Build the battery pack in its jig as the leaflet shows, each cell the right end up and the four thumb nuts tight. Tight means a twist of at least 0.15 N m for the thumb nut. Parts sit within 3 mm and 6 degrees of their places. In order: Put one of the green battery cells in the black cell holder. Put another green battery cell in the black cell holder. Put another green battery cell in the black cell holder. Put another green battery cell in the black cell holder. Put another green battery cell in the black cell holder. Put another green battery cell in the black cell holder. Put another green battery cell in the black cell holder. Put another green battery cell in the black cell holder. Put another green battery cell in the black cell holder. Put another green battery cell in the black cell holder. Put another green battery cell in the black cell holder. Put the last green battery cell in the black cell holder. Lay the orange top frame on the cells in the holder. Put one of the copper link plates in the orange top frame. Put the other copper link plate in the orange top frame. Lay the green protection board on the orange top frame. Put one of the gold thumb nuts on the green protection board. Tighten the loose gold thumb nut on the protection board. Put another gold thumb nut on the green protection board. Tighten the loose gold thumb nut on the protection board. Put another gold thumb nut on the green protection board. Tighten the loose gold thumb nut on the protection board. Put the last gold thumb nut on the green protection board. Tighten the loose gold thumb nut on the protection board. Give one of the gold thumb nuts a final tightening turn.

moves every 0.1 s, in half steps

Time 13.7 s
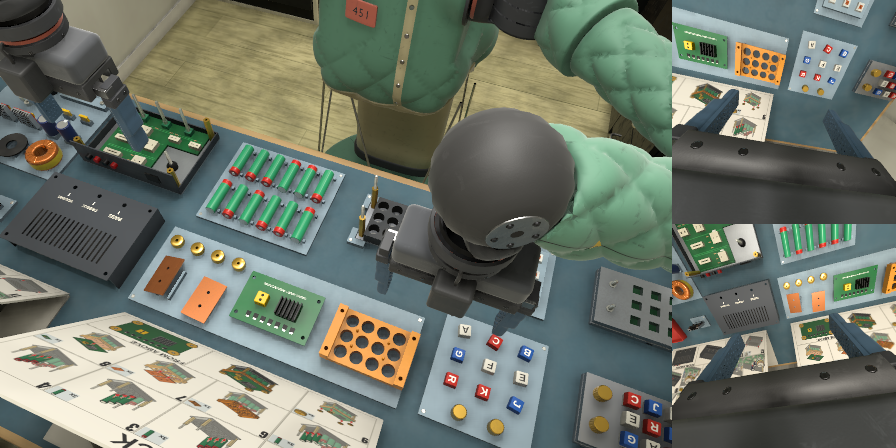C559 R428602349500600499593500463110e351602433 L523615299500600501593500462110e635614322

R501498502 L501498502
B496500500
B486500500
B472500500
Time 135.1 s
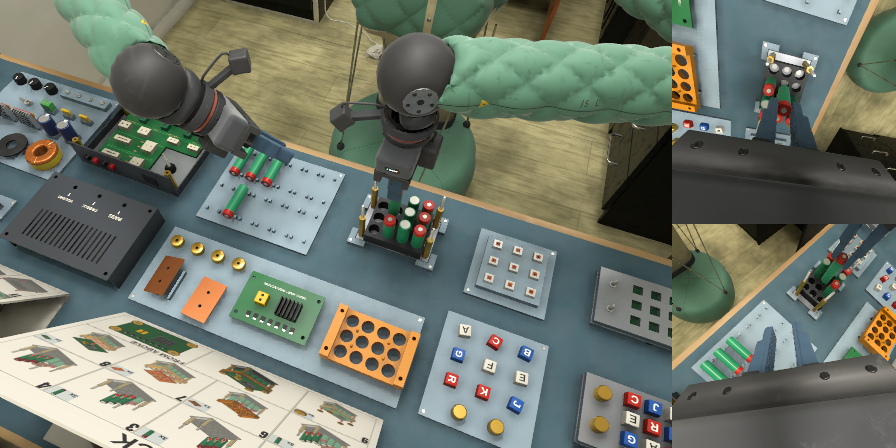C559 R476640371566575508548466419023e377600476 L520646356499600499537501593017e644601370

R467506508490480531500 L502524499e492512496
R470506507497494533500 L503520501
R472508504506510534500 L501514504
R472512504513526536500 L500512504
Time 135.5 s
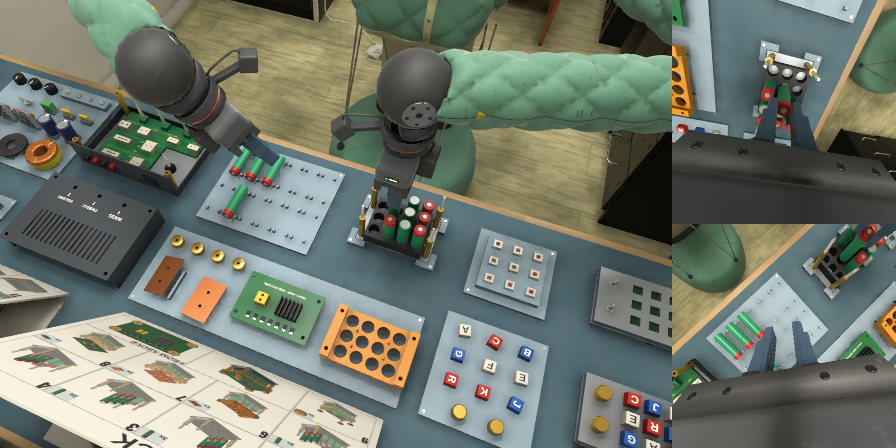C559 R470643372546588509555479419023e379591476 L520650356499600499537501593017e645603370

R473516502516536537500 L501508502
R473516502515544535500e525448486 L501506502
R473518502515552535500 L501504502
R473518502512560532500 L499502503
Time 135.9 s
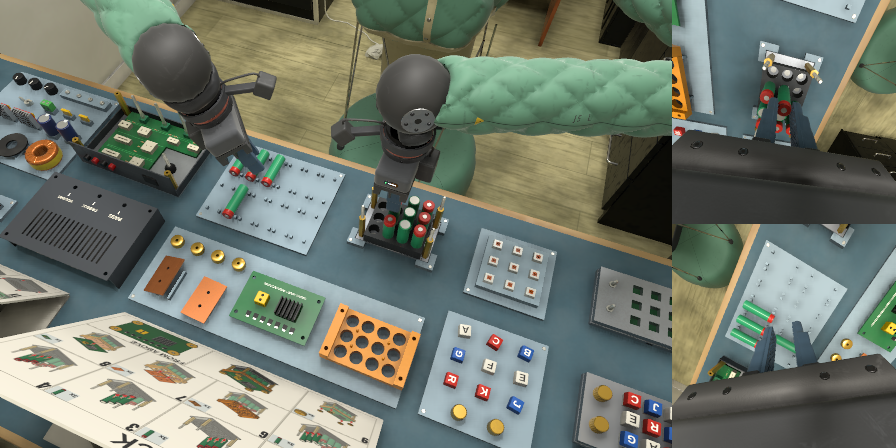C559 R464647372526596507528500404023e383580475 L520652355499600499537501593017e645604370

R473520502510568533500e528454489
R472520500505574530500 L499500503
R477518500502576529500e531454486
R477518500501580525500 L501496502
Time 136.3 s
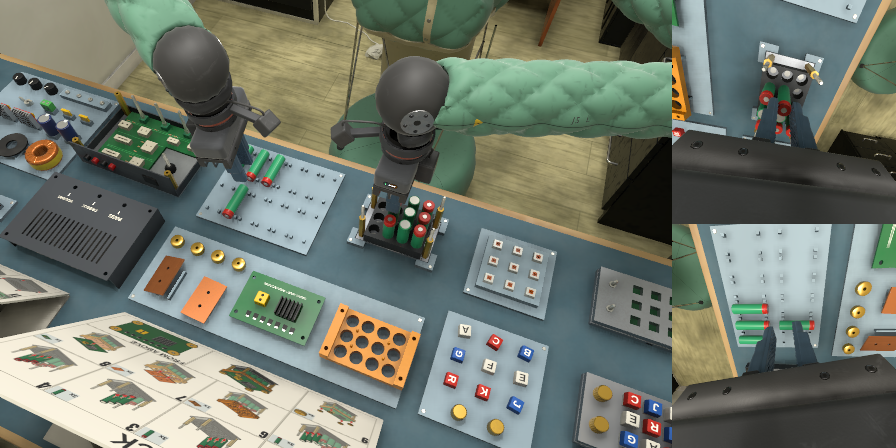C559 R459651372508600502474504403023e388569475 L520653356499600499537501593017e645604370

R478518498498584522500e534458483
R480520499499588513500
R485518499500592504500e522478485
R486520503500594500500
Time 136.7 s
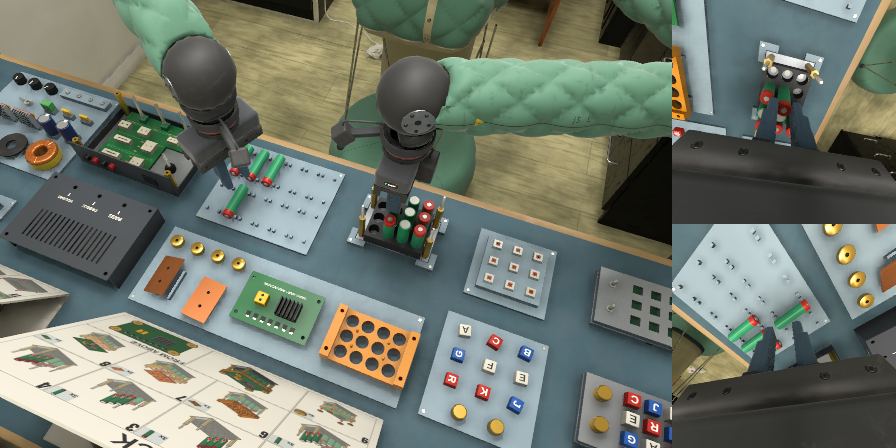C559 R455656371500600500421500438023e393561475 L520652355499600499537501593017e645604370

R489518504500592500500e501514487
R491518504500586500500
R491518504500584500500e492534484
R496514501500576500500e491534482
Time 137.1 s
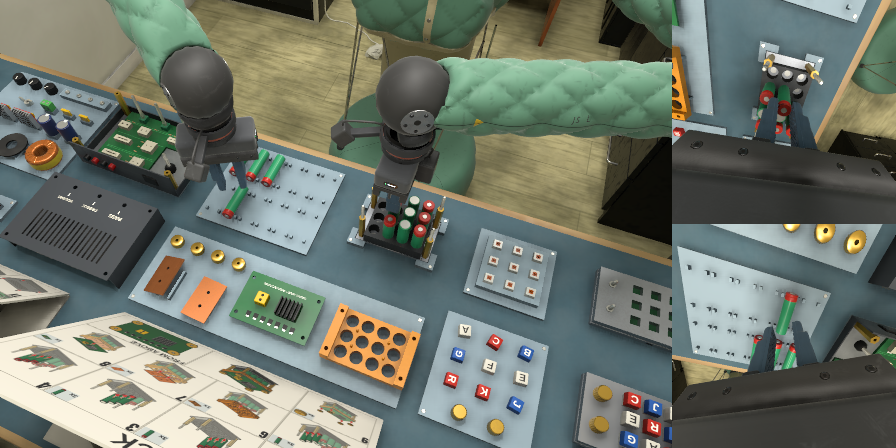C559 R454660372500600500400500496023e393561475 L520652355499600499537501593017e645604370

R499518503502570499500
R501514502500558500500
R501514502500550500500e504518482
R501512502500530500500e494534483
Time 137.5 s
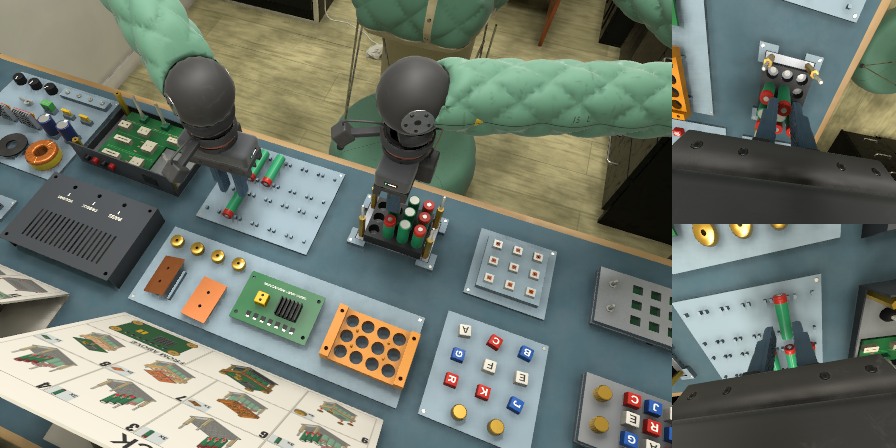C559 R454664371501600501406500535023e392564474 L520652356499600499537501593017e645604370

R499510503e490540485
R499502503500502500500
hold
hold
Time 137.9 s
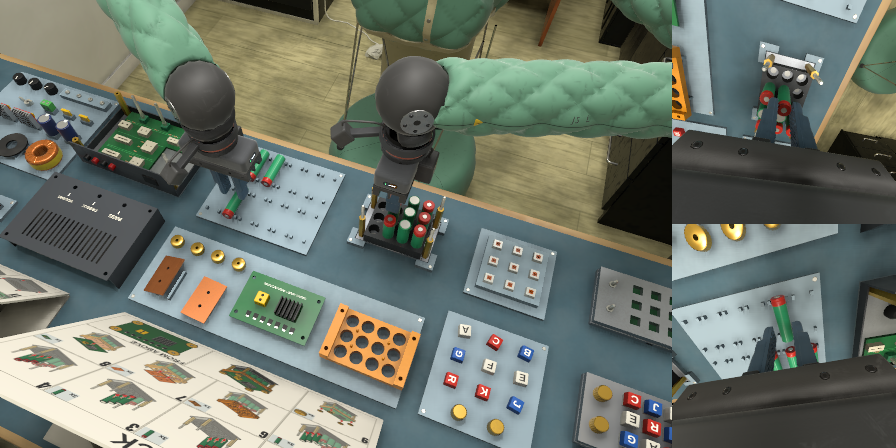C559 R454665371501600501407500537023e391567473 L520652356499600499537501593017e645604370

R501498502
hold
hold
L498498501
R501498502
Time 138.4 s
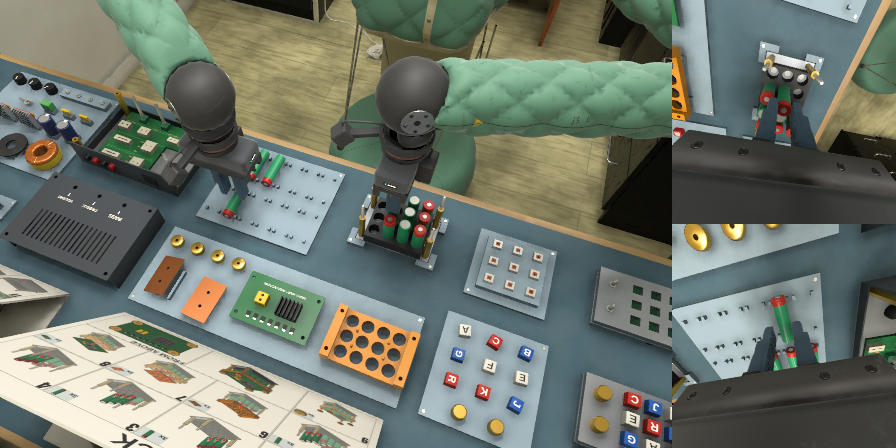C559 R454665371501600501407500537023e391567473 L520653355499600499537501593017e645604370

hold
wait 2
R499502503 L501496502
R499504503 L503496501
R499508503
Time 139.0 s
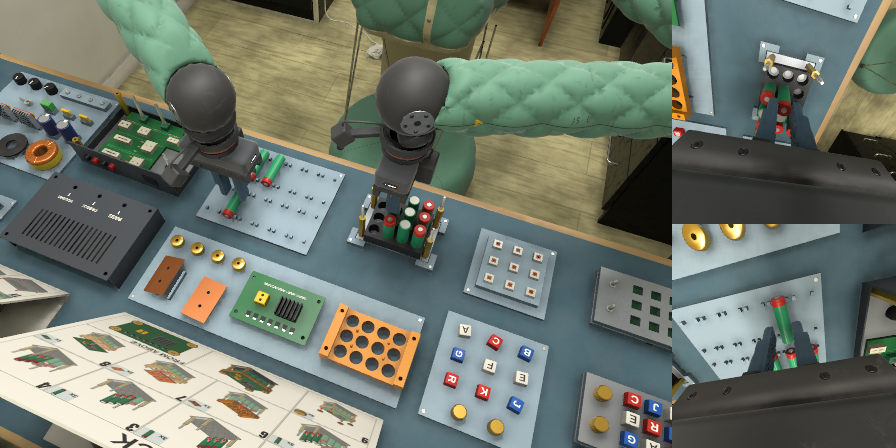C559 R454666371501600501407500537023e391568473 L520653355499600499537501593017e645604370

R501508502
R499510503 L501498504
R499510503 L501502504
R500512504 L501504502
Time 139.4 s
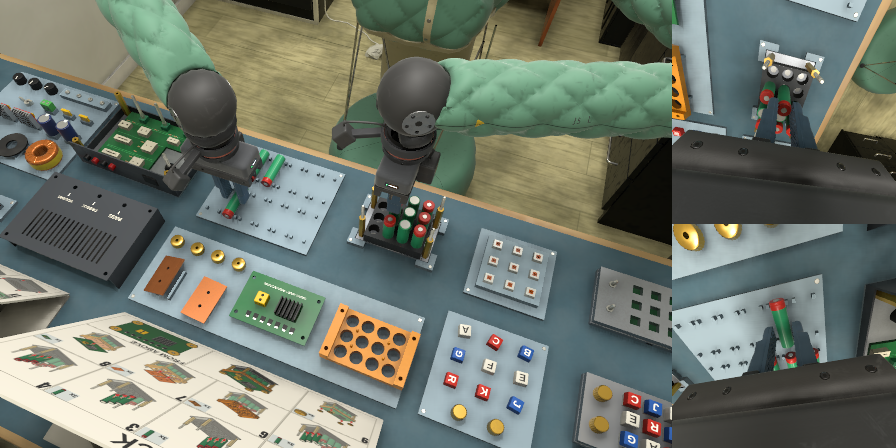C559 R453668371501600501407500537023e390569472 L520653355499600499537501593017e645604370

R501510504 L499504503
R501508502 L501502502
R500506500 L501502502
L501500502
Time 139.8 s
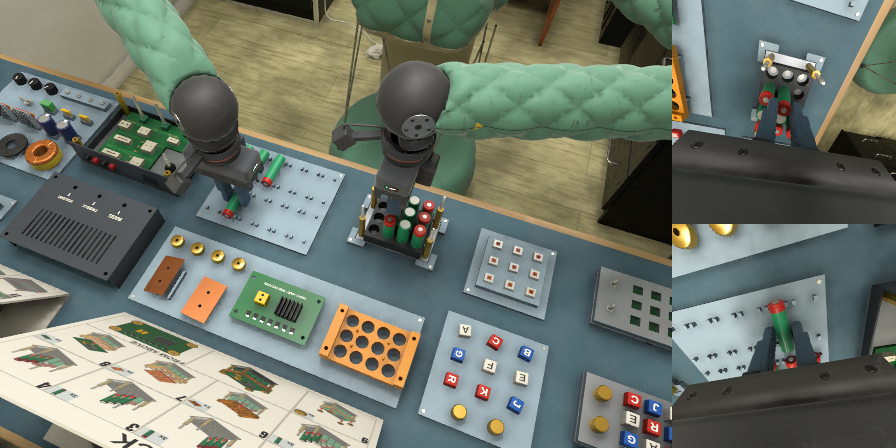C559 R453671371501600501407500537023e390570472 L520654355499600499537501593017e645605370

hold
hold
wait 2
R501498502500500500477 L501496502500500500514
L501496502500500500507
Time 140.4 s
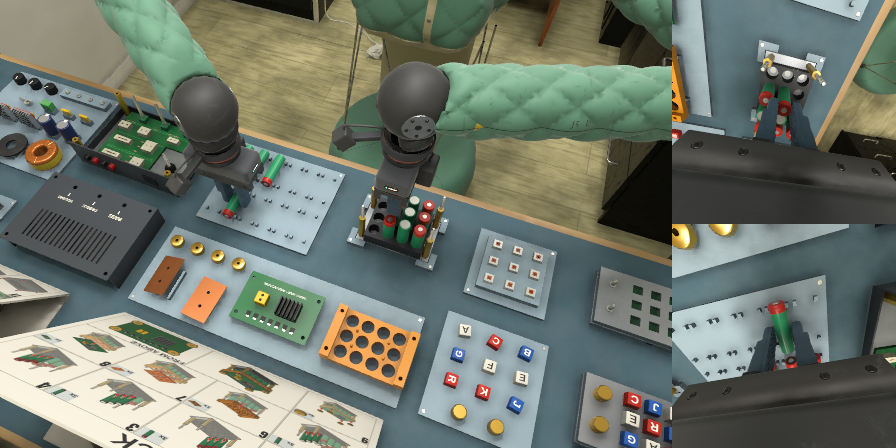C559 R454671371501600501407500537023e390570472 L520654355499600499537501593017e645605370

hold
L499498503
hold
hold
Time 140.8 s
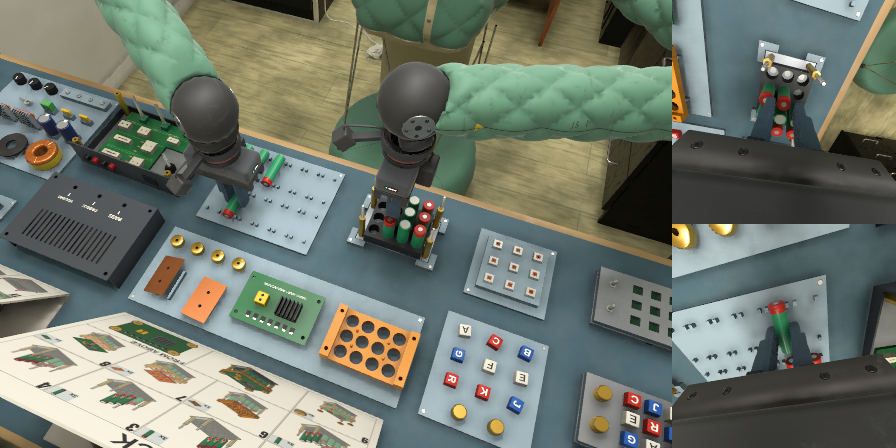C559 R454671371501600501407500537017e390570472 L520654355499600499537501593024e645605370

hold
R499484503 L499490503
R499470503 L499482503
R498458501 L500472504
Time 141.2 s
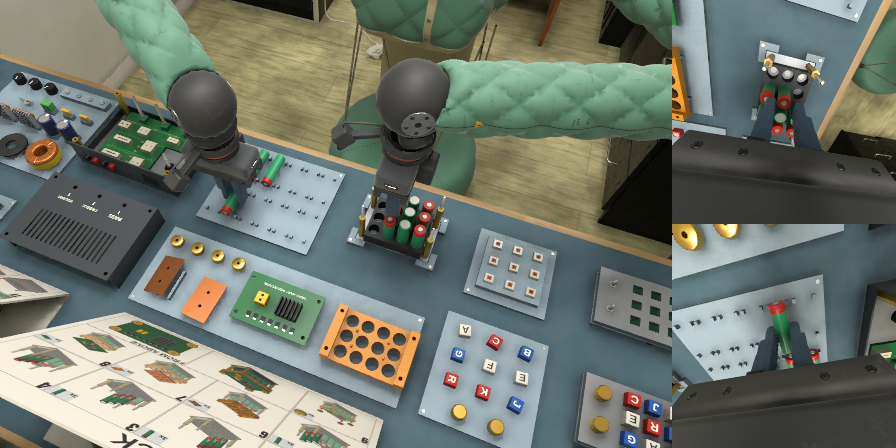C559 R453668371501600501407500537017e390569473 L520653355499600499537501593024e645605370

R499456503500496500500 L501468504
R501460504500478500500 L501466502
R504468505500456500500 L500466500
R505474502500438500500e496516491 L501468502
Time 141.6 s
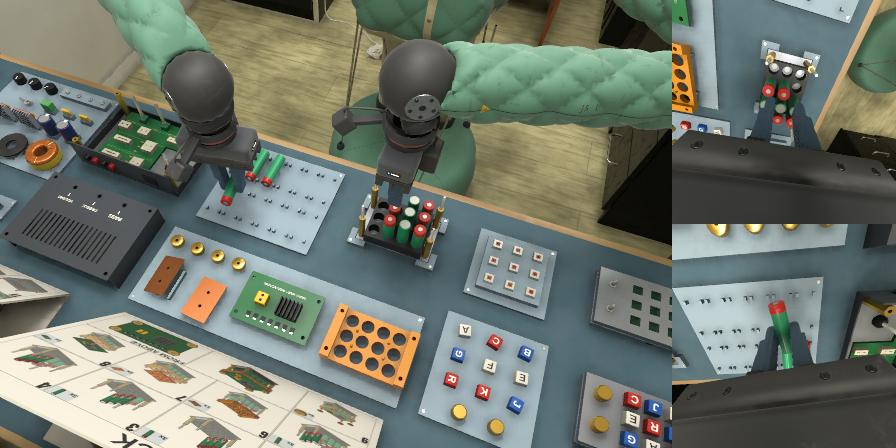C559 R454660372500600501401500516017e389568474 L520646355499600499537501593024e645602370

R507476502498428501500 L501470502500500500508
R510474503498420501500 L501472502
R510476505500412500500e496524489 L501476502
R510476505500404500500 L501478502
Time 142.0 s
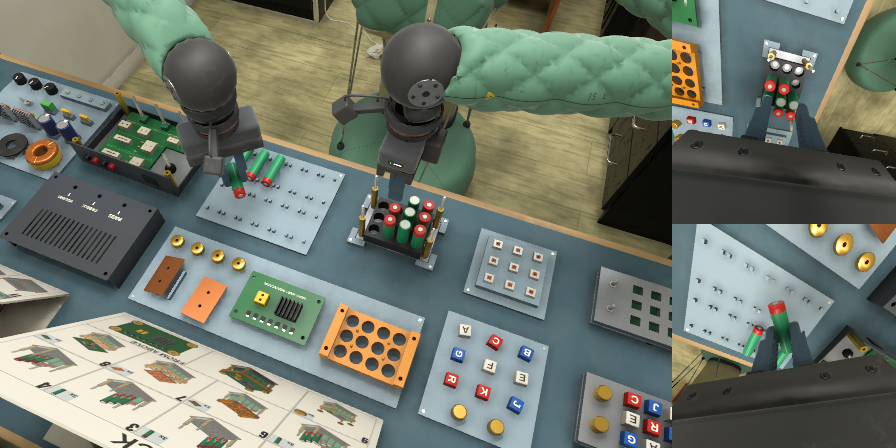C559 R455656372500600501409500458017e388570475 L520641355499600499537501593032e645600371

R512476504499398498500 L503478501e491490499
R510476505500394500500 L503478501
R510476505498394501500e498524488 L503478501
R512478504498394501500 L504478500
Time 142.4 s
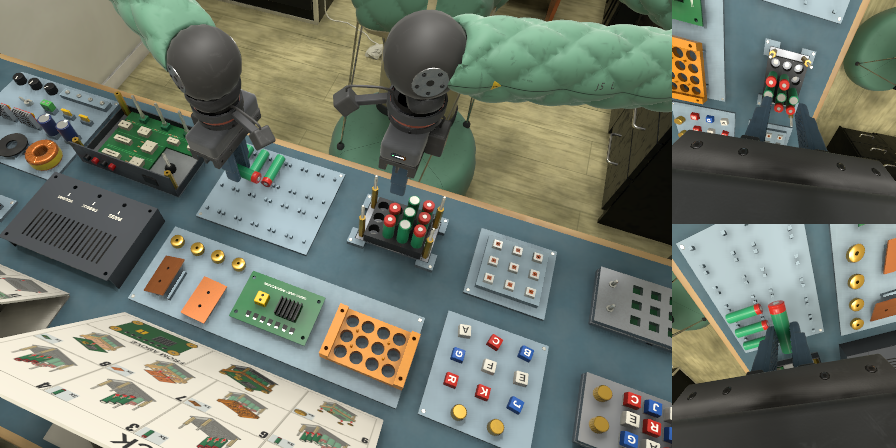C559 R457652372500600499464499407017e386574475 L521637355499600499537501593032e645598371

R514476503499392498500e499524485 L505478502
R514478503500396500500 L504480500
R513480501499398498500 L503482501
R516482503500408489500e496536484 L503482501
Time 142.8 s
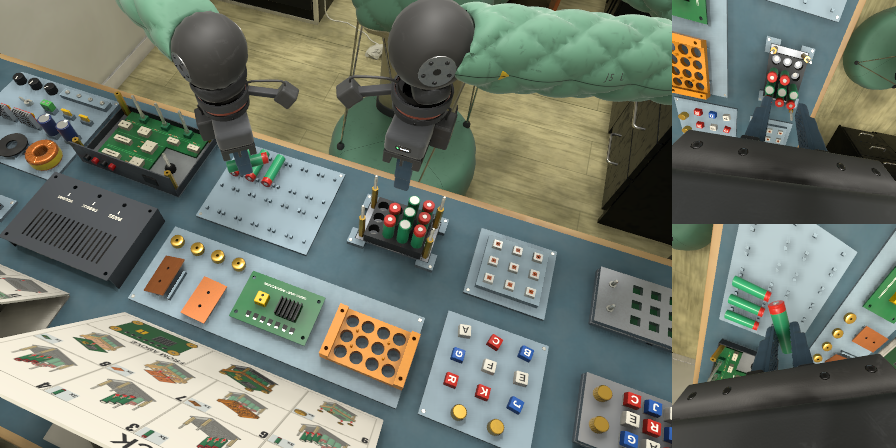C559 R460648372501600499537499407017e385578473 L522634355499600499537501593032e646596372

R518482504502422478500 L503482501
R521482505502434471500 L503480501
R524482506501444468500 L501480502
R524484506499456464500e488552492 L501482502
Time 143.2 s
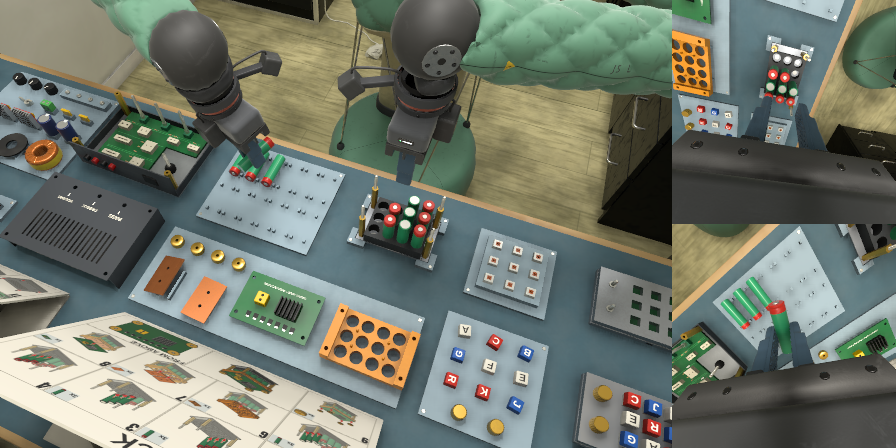C559 R465645372521598506572488432017e382587473 L522630355499600499537501593032e646595372

R525484504499470464500 L503486501
R530486501504494464500 L503486501
R536488499510516464500 L503488501
R542488497514526463500 L501488502
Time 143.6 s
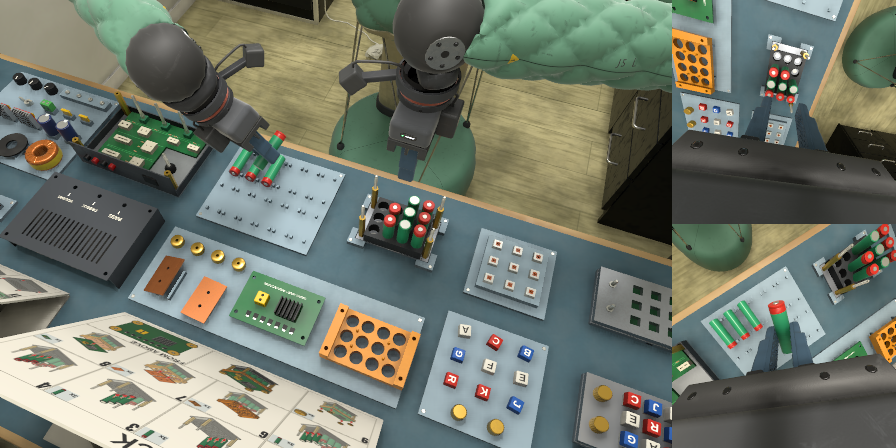C559 R471642372545589509568472432017e379595474 L523628354499600499537501593032e646594372

R544486497514528463500 L499490503
R549488494516528462500e496548491 L495492504
R550488492516528462500 L493492505
R553488489516528462500 L491492505
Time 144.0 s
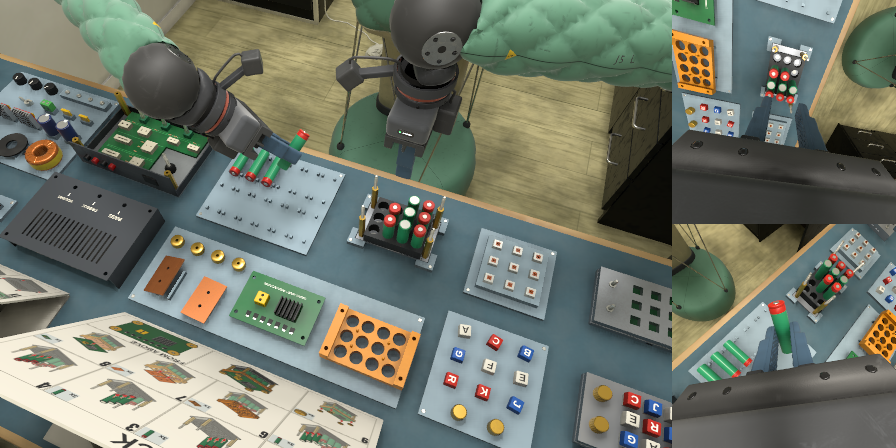C559 R481641370569572507544466417017e378603474 L521627355499600499537501593032e645593372

R555486486515530460500 L491492505
R557486487515530460500e499554492 L491494505
R555484488515530460500 L494494507
R555484486516530462500 L494492507
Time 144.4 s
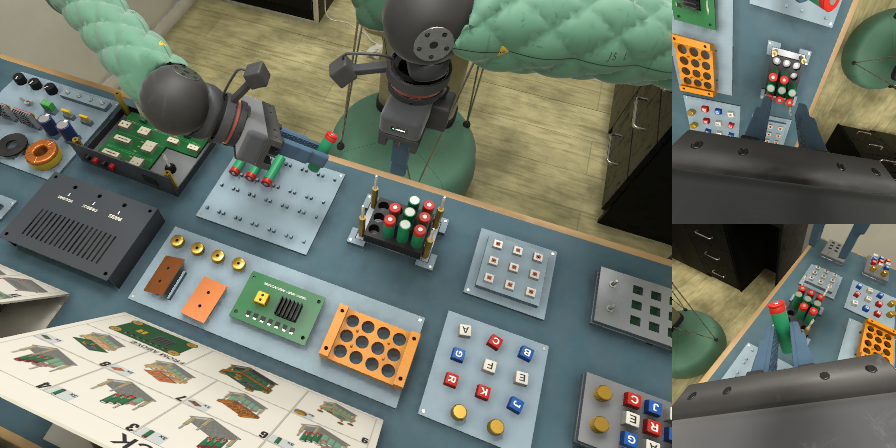C559 R493638367586550497516468406017e376613474 L520626356499600499537501593032e643593372

R552486485516528462500 L494492507
R551486483514528463500e505558490 L493494505
R549486482514528463500 L493496505
R547484482513526465500 L495496504
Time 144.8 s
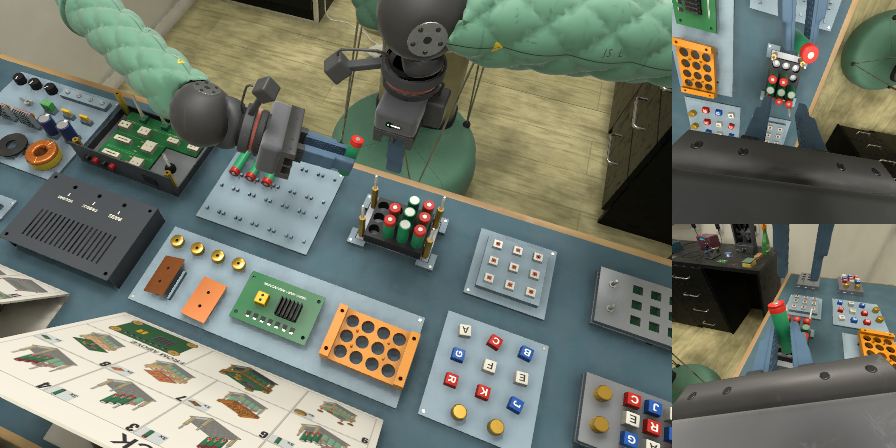C559 R504636363595527484490478403017e376623474 L518626356499600499537501593032e642592371

R543486484513526465500 L497496503
R541488485512524468500
R537490486512524470500
R534490487511522472500
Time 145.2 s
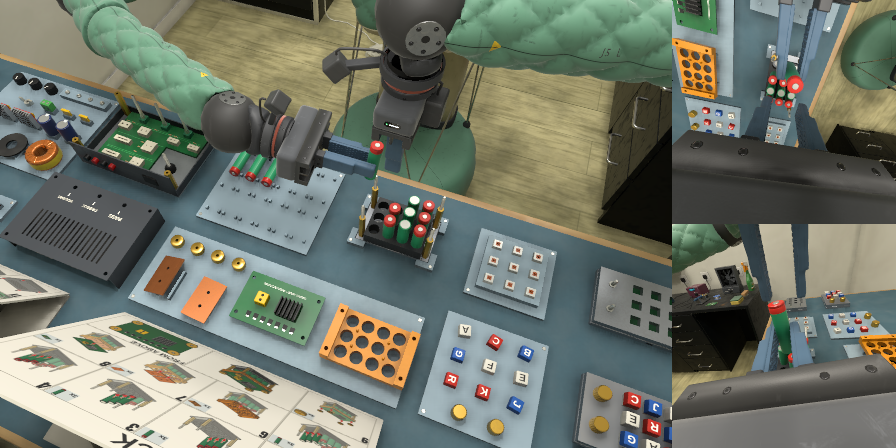C559 R512634360595509469470492405017e378634472 L518626356499600499537501593032e641592371

R529490487509520473500
R526494490506512483500
R524498491e518518478
R521498494
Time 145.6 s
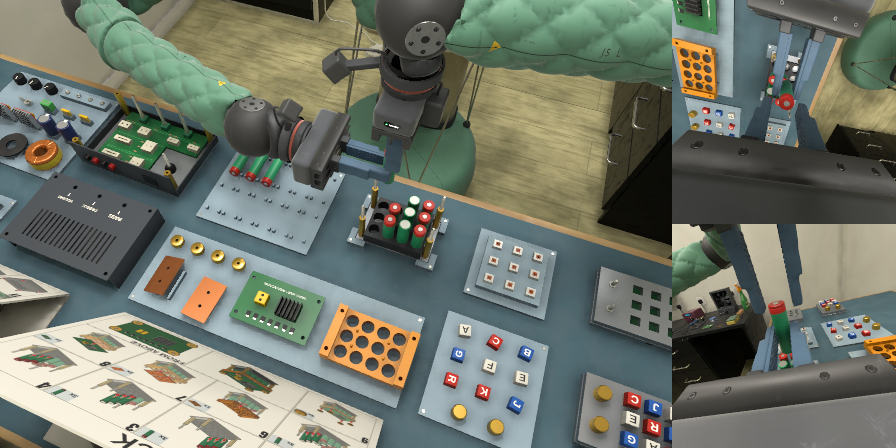C559 R517634357593501462463499407017e380640470 L518625356499600499537501593032e641592371

R516496496
hold
R503496501
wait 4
R499496503
R499494503
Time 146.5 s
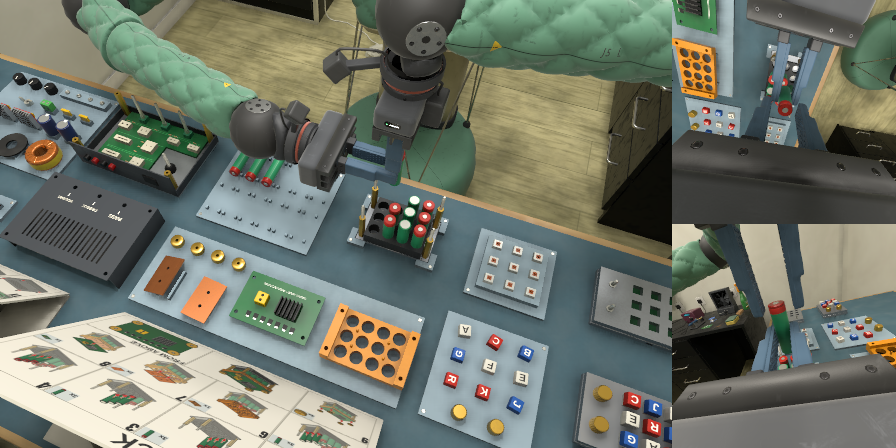C559 R519634357593501463463499407017e381640468 L518626356499600499537501593032e642592371

hold
hold
hold
L500498504
L500496506500500500468
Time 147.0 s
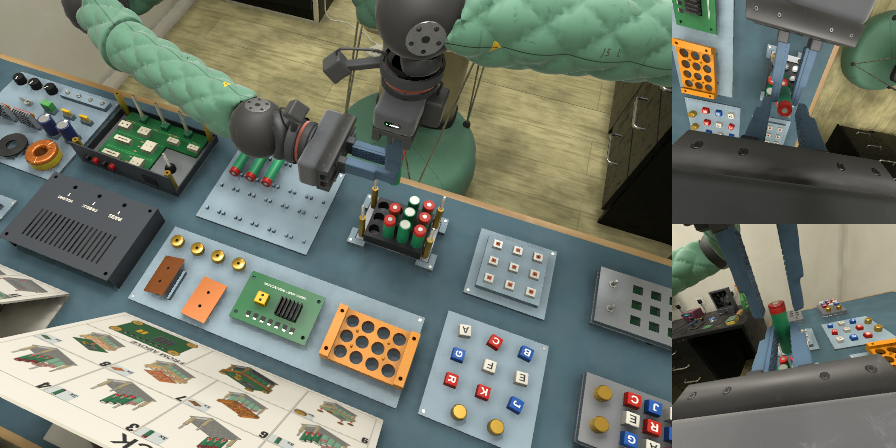C559 R519633357593501463463499407017e381640468 L518626356499600499537501593032e642592371

L500496504
hold
hold
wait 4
R501498502498500501515
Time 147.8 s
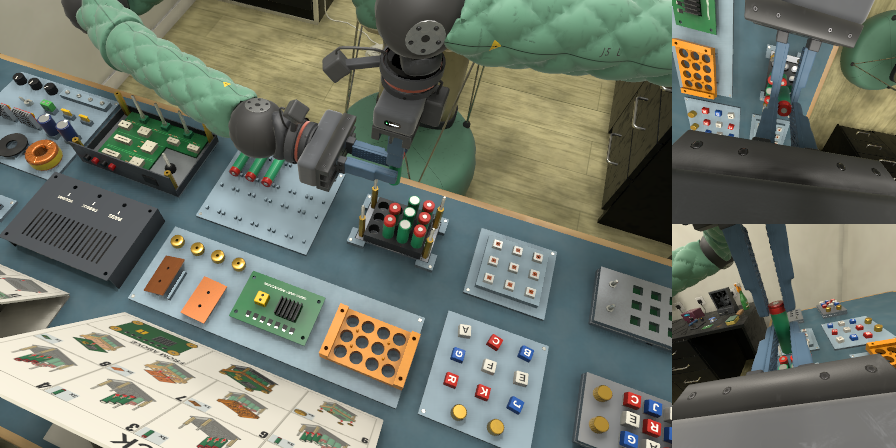C559 R519633357593501463463499407017e381640468 L518625356499600499537501593017e642592371

R501498502498500501506
hold
R501496504500500500500
hold
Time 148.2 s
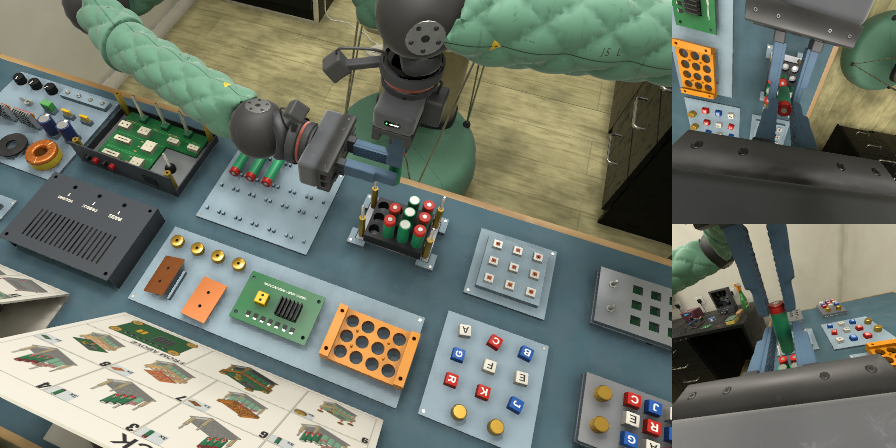C559 R519633357593501463463498407023e381640468 L518626356499600499537501593017e642592371

hold
hold
R491498505
R484498508
R474498512 L500498506
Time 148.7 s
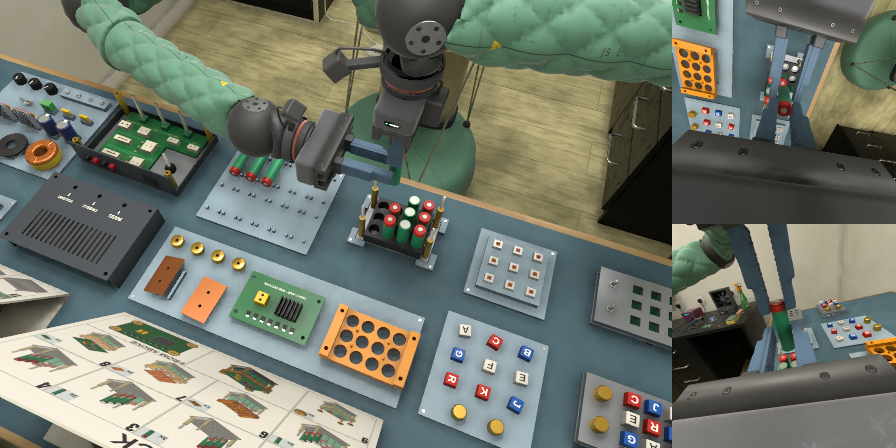C559 R517633358593501462463498407023e380640470 L518626356499600499537501593017e641592371

R469498514498498501500 L504500509
R466500517496494508500 L506504511
R467502521495488515500 L508504510
R469500520492486520500 L511504511
